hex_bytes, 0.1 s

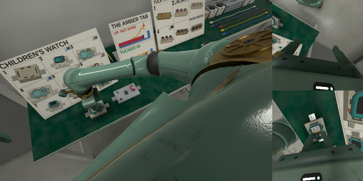R -203 566 262, 0 100 0, -37 0 93, 32. L -417 391 29, 0 100 0, -70 0 -72, 110. Base. Camera 628, 0 86 52, 100 0 0

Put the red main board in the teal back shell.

7248557ED7FD80397DB54800800800800800800000800800800
